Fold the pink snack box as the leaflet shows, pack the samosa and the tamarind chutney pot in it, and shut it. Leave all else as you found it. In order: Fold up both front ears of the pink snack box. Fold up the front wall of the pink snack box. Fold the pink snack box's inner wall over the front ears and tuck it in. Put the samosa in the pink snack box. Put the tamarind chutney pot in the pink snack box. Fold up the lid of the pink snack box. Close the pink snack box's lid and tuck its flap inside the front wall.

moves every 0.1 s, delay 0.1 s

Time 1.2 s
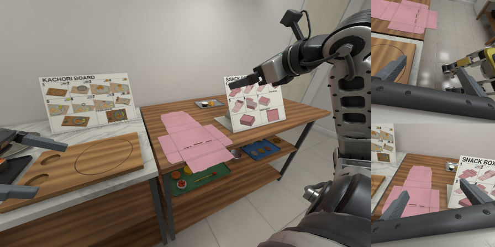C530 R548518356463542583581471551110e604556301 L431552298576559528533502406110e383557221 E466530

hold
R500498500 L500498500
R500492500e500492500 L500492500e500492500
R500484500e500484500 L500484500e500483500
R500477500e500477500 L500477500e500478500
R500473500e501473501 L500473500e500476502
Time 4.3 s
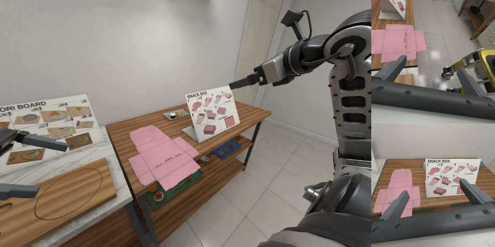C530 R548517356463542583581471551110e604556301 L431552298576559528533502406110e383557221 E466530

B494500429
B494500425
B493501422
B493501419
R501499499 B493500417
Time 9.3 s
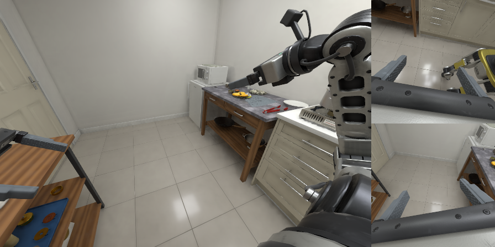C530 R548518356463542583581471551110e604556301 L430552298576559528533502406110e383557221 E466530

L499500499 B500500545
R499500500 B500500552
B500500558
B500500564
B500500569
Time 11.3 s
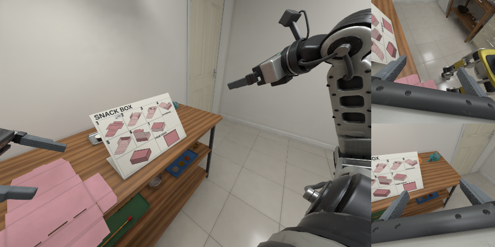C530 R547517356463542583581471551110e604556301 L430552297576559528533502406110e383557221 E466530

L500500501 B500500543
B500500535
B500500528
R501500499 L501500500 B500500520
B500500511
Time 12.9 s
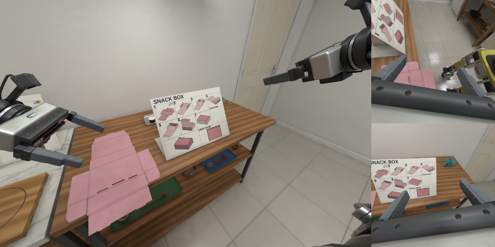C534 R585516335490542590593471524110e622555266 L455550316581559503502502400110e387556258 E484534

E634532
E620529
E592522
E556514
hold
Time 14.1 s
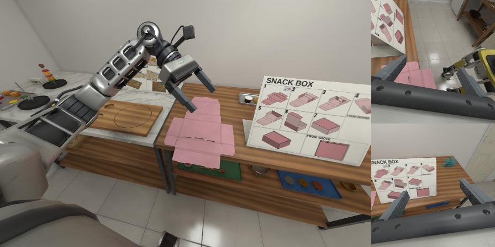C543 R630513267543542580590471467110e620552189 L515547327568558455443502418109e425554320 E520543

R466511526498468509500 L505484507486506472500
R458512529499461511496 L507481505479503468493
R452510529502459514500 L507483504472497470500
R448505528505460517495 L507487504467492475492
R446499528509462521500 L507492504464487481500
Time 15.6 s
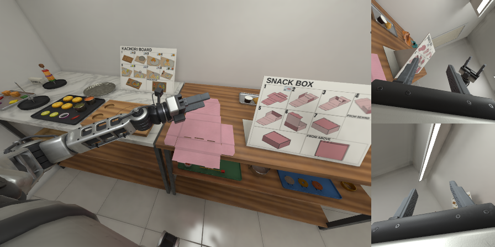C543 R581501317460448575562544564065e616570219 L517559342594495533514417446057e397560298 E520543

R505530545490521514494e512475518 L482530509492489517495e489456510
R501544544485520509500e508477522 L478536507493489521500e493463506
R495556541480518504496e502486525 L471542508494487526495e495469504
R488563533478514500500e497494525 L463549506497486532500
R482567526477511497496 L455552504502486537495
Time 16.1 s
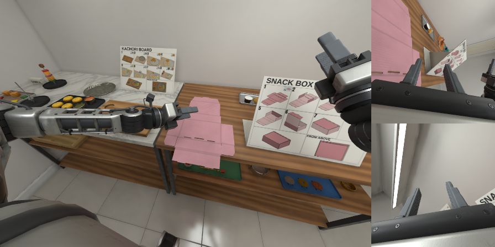C543 R581522340498465594569567527055e618562231 L504578347578534553556425465047e393542302 E520543

R479568517476508494500 L451548502507487537500
R477569509476504491497 L452541500511488536500
R476569501476501489500 L460531499512490530500
R475569495475500487497 L470521499512493523500
R474568489475498485500 L482512499508496514500
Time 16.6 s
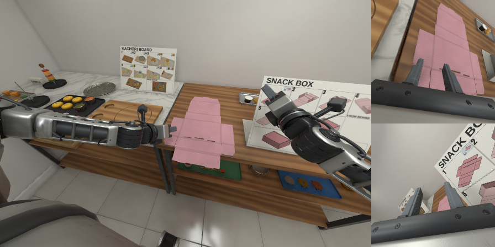C543 R569559346506507600580559491045e614563239 L481599348534558574594479474042e395544302 E520543

R475566483475496484497 L493504500503498505497
R477563478476494482500 L499500500501500501497
R479559475477493481500
R483550477480493484500
R488538481484494487500
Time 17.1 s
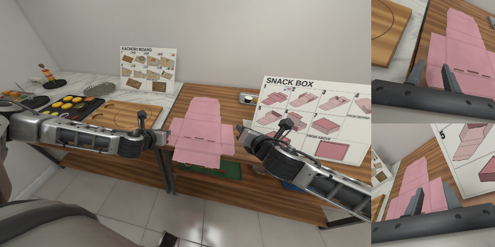C543 R557593335506547588595524480042e611565245 L477601348527557578596488475039e395545303 E520543

R493523488490497492500
R497509495496499497500
hold
hold
R499506503 L501507503
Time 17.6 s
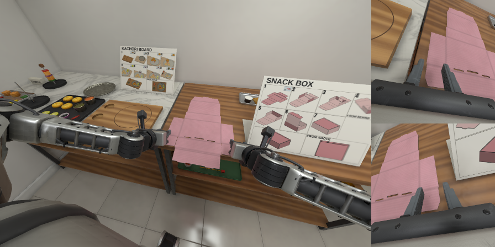C543 R554601331508557582598512482042e610565246 L478601348527557578596488475039e395545303 E520543

R499512507 L502514507
R498519509 L504519508
R498520509 L504521508e511506509
R497519506e494505503 L503519505e510507508
R497515503 L504514502
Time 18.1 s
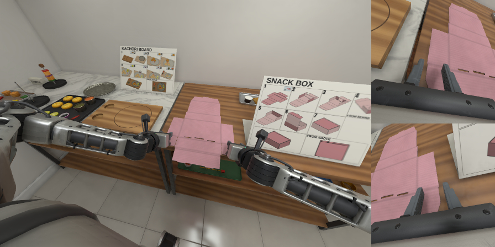C543 R553609335508557582598512482042e607568248 L479609351527557578596488475039e399548306 E520543

R495507502 L505508499
R493502501 L507503498
R491502502500499501497 L509502498
R491501501 L510502497
R492501497 L507502494
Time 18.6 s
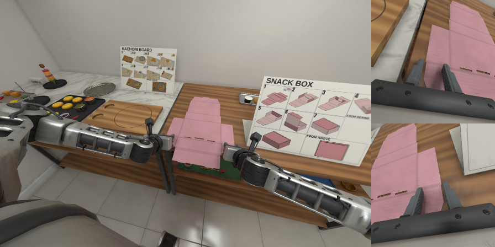C542 R551612336509556582598512482042e605570250 L481612351526556579596489476040e402550308 E520543

R494501492 L503502490
R493501486499500501500 L501502484
R492501483 L500502481
R492501485 L500502484
R494501488500499502500 L500501487
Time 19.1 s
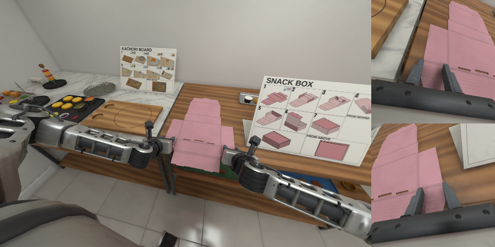C543 R549612330510557582597511481041e605571248 L481612346526555579596489476040e401551306 E520543

R503499490501498505500 L493499492497502496500
R511495491503496509496 L486496497498504491496
R515488489510495513500 L482488496503505483500
R511480486517493518500 L484480491508507476500
R504482483516494524500 L490482485505507471500
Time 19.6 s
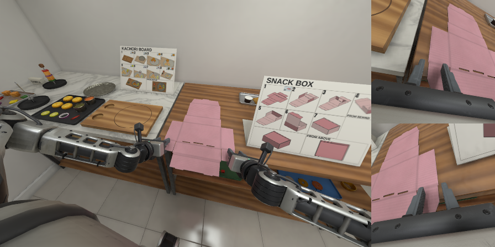C543 R553608325497548588596527489036e614569232 L475608343540548578591473470036e388545294 E520543

R496490481511495531500 L496490481497506468500
R491497481506495536496 L500497479491505466497
R490501481502495537500 L502502478486504465500
R490503482499495536500 L503504479483505467500
R491504486498496531500 L503504483485504473500
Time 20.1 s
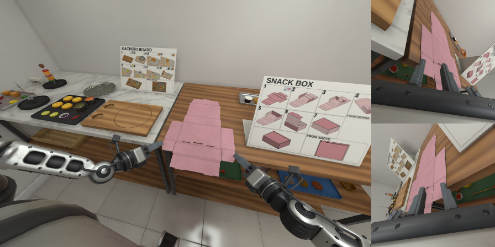C543 R550605315467523592563577503032e612575209 L473605332568524569557423471033e384543287 E520543

R492504489498497524500e474526467 L502504487488503479500
R493504491498497521500 L502503489490503481500
R494505491497497521497e446537462 L502503489490503481497
R493510490496498524500 L504508488487503478500
R491512492498497528500 L506513489485503475500
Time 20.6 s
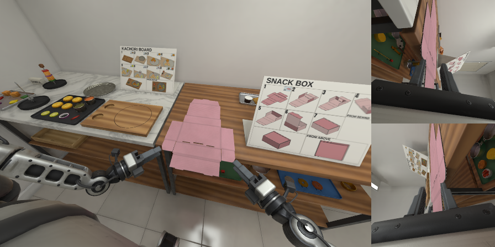C543 R546607309454510588523597501029e589592191 L474607325579509561520403488030e386548289 E520543

R492515499499498520500 L508516495489502482500
R493514506500499508500 L509515503496501493500
R496509507 L507510504
R498504503500500500500
hold
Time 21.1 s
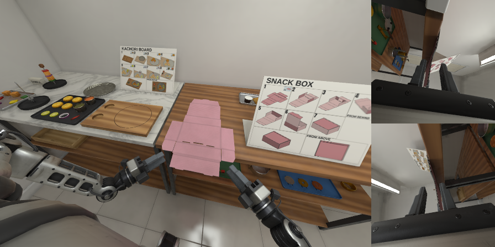C543 R543614309451499587500600500029e575599191 L478614324582500558500400500030e390556292 E520543

R500500499
R500500500500500500497 L500500502500500500497
R501500505 L501500506
R503499511500500500496 L502500511500500500496
R504500515 L503500515
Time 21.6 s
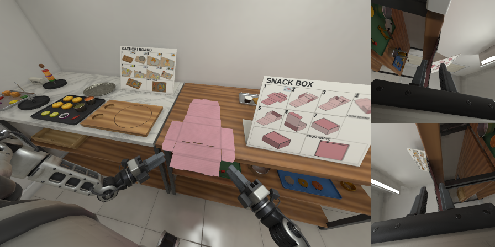C543 R543614311451499587499600501022e576599193 L478614325582500558500400500023e391556293 E520543

R504500517 L504500518500500500497
R503500516 L503500516
R502500512500500500478 L502500511500500501480
R501500506 L501500506
R501500503 L501500503500500500500
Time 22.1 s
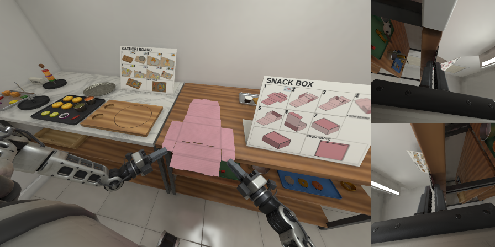C543 R545614318451499587499600500002e577600200 L480614333582500558500400500002e392556294 E520543

R500500501
R500500500500500499500
R499498500499500495500 L500499500501500505500
R499497500498500490500 L501497500502500510500
R498497501497500489500 L501497500502500511500
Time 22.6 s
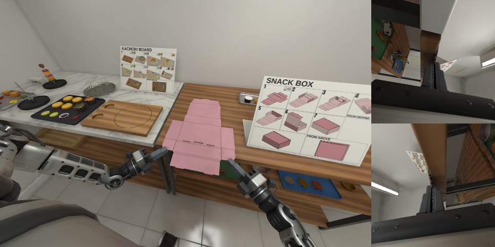C543 R545613319451503587504600499002e582598200 L480614333582503558505400499002e391554294 E520543

R498498501497499490500 L502497500502500510500
R497497500498499491500 L502498499502500510500
R496496500499498491500 L502498499502500509500
R494495501499498491500 L502498499502500509500
R496496500498498490500 L503498500502501510500
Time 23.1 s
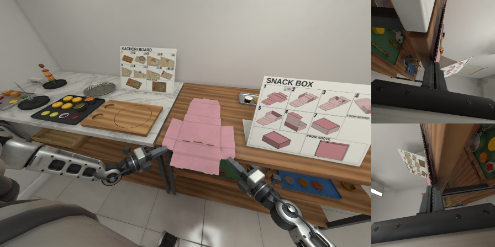C543 R544611319454515587522597495002e602587209 L480612334579516559523403495002e388550292 E520543

R498498499497498488500 L504497499503501513500
R499499499496498485500 L504497499503501515500
R498498500495498484500 L504497499503501515500
R497497500495498483500e511474528 L503497500504501516500
R495497501495498480500 L504496500505501520500e501492505
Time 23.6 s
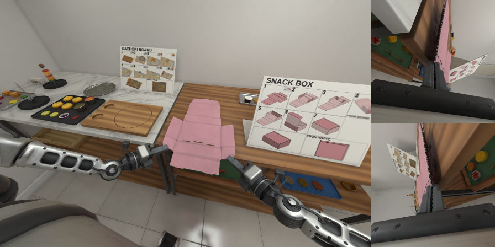C543 R544610319460531586545589489002e616567227 L481610333573532560546412490002e386546291 E520543

R494497500495498477500 L504495500505501523500
R493495501494498474500 L505495500506500526500
R493495501493498470500 L506495499506500529500
R492496501492498467500 L507496499507501532500
R491497501492499467500 L508497498507501533500
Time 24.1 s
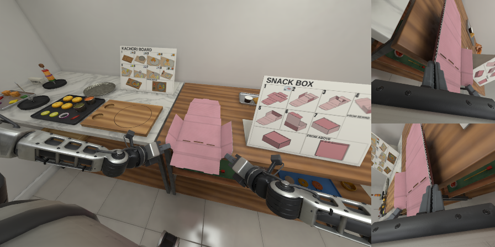C543 R542607319480555581580557481002e614555248 L483607333553555565580443483002e391545299 E520543

R490498501492500467500e467483553 L508498498506500533500e542509540
R490499502491500467500 L509499498506499533500e553510543
R491500502492501469500 L509500498506499531500
R492501502493501475500 L507500499505499526500
R493500502495504485500e469493523 L505500500502496516500e539503519
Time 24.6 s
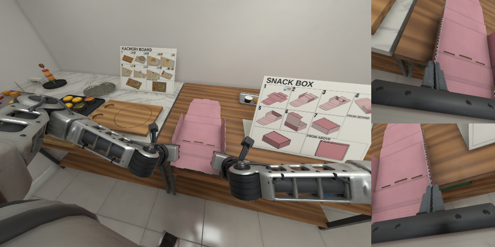C543 R537606320518566573597501475002e594549272 L488606331516566573598498481002e417550317 E520543

R495500502498509500500e483498511 L504499501499490501500
R497499502501516512500 L503498502496484488500
R497498502502522520500 L503498502494478481500
R498498504501525523500 L503497503492474479500
R499497505498527523500 L503496504490472480500
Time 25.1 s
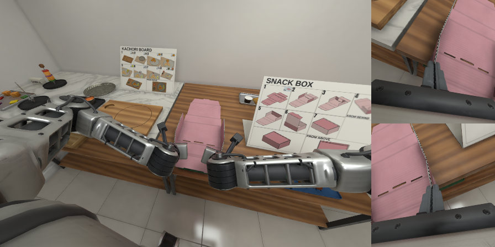C543 R535605322527570566586514451002e590554273 L490606332504571571599486507002e422554318 E520543

R500496506495527523500 L502495505487472481500
R501495507493527523500 L502495507485472482500
R502495508491527523500 L500495509483473483500
R504495509488526522500 L499495510481474485500
R506496509486525521500 L497496511480475486500
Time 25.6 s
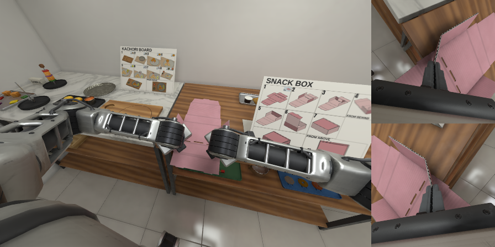C542 R534602325519587546541536416002e590560271 L492602335503587549573465559002e419554317 E520543

R508497509485523520500 L496497512479476488500
R508498509486520518500 L496498511480480489500
R507499507488516514500 L496499509483484492500
R505502501497505506500 L496503503495495496500
R502507492513489493500 L495508493514511502500
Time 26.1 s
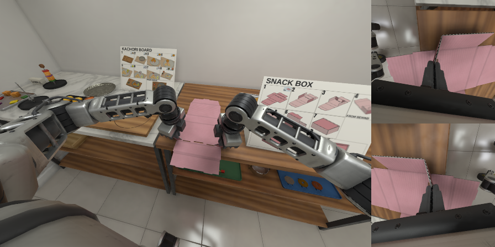C543 R537599330499597523499523403002e591562269 L492599340511597521541476588002e415553315 E520543

R499508488519482487534 L495509488522518504534
R499506492511488491500 L496507492513512503500
R500504498
R500500500
R497498495502497499503 L501498494503503500503
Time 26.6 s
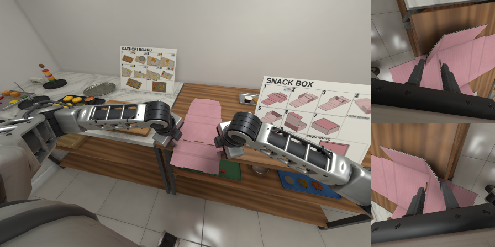C543 R537601326504591542520541411036e595563265 L490601337514591539556460573036e410554312 E520543

R491494487507492497500 L503494483509508500500
R492495479511486492512 L503485482511512500528
R502499475514481483500 L501472498509513502500
R512504475515478475513 L500471518505516507516
R518507477514477472500 L502484534501524516500
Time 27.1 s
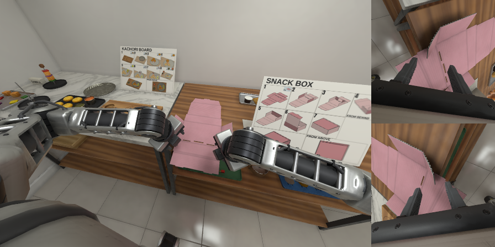C543 R536600317508581558547548427063e600562261 L491593333520585548569452555081e408550312 E520543

R520509480513478471513 L504497543500530523511
R522509481512479470500 L505504545499533525500
R521509481512479470512 L504507543499532525510
R520508482512480472500e512491491 L503507541500531523500
R517507484511483475506 L503506536500528521506
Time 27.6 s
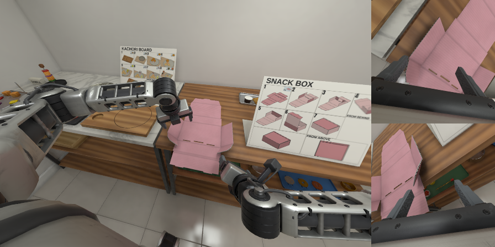C543 R546604306518557581591522465089e608558256 L493593356507592539599489507104e420545320 E520543

R514506488509486480500e509500487 L502505529500522517500
R509504491506491487500e509505484 L502503520500515511500
R504502495502496494500e505505490 L501501509501507505500
hold
R500501501500500500500
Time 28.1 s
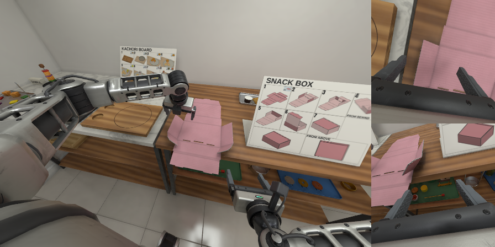C543 R551606301515543589599499484095e611558251 L494594367499592539597511478110e426543323 E520543

R500500501
hold
R500504500 L500503502498500501500
R500511501 L501506505495500501500
R500519502 L503510509492500502500
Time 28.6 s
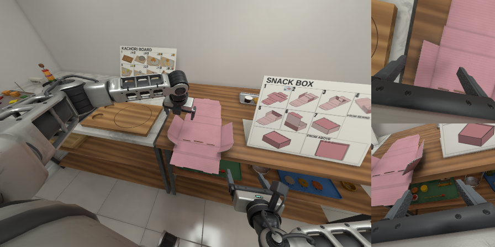C543 R552607301515543589599500483095e611559251 L494594367498593537597511478110e428543323 E520543

R499526503500501500500e494516496 L503514512489499503500
R497528505e491522493 L503517512487499503500
R491526506500501500500 L503519510488500502500
R484519507 L503520508491500501500
R477509509 L502522506493499500500
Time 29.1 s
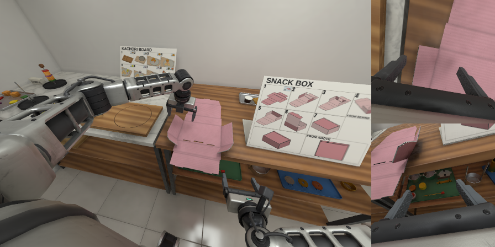C543 R549621304517542589598500482095e604569251 L496603373493598517597511476110e439546325 E520543

R477502508 L501522504494499499500
R480500506 L500522503496500499500
R487499504 L500519502497500500500
R494499502 L500516501497500500500
R499496502500498501500 L499515501
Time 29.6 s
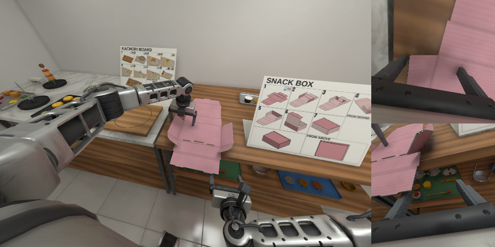C542 R539622307517542589598499482095e598573255 L497613375495600508597507476109e445549325 E520543

R501489505499495502500 L499515500
R503480509499492504503 L499514500
R503472513498489506500
R504468517498487508505e529460495
R505469521498486512500
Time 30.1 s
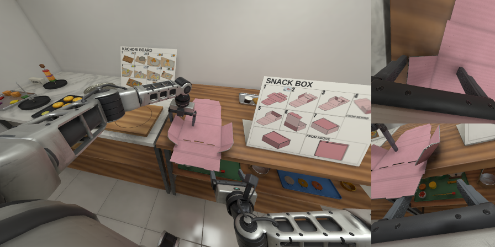C542 R540612311501544590600506495103e608560254 L497613375498600506597504476109e444550325 E520543

R507474525497488518505
R509479530496492525500
R509485533497497528500
R510492535499500526500
R509498533500501521500
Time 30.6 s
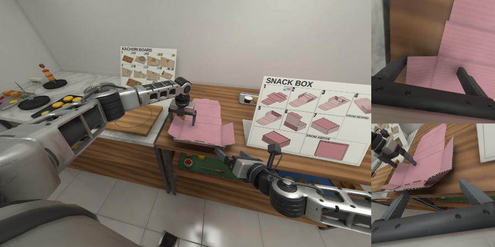C542 R544600325470542586589544510108e618550244 L497613376498600506597503476109e444550325 E520543

R508501527501501514500
R504501519502501509500 L499513499501500505494
R500501511502501505500 L500512499501500507500
R495501506501500502494 L500511499501499510494
R490500505501499501500 L501510498502499512500
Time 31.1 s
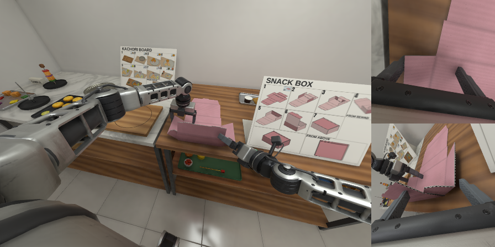C542 R545600335463532587579560511108e616556243 L498613376496600507597506476102e447549326 E520543

R488500505501498501496 L501511498502500512494
R488498505500498500500 L501510498502500512500
R488497506499499499494 L501510498502500513493
R488497506500499498500 L502511498503500513500
R488498505500498498495 L501512498502500511485
